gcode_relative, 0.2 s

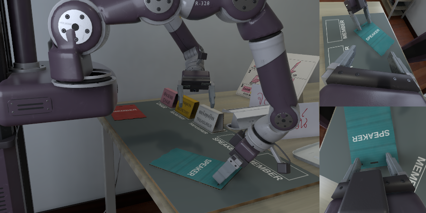R 413 -208 29, -31 48 -82, 84 55 1, 76. L 441 24 157, -29 -70 -65, -93 37 2, 94. Base. Camera -1 -793 400, 34 90 -27, 93 -36 0

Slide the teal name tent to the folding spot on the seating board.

T1 G91 G1 X-23.7 Y10.1 Z1.8 A0.1 B0.2 C4.4 S75.8
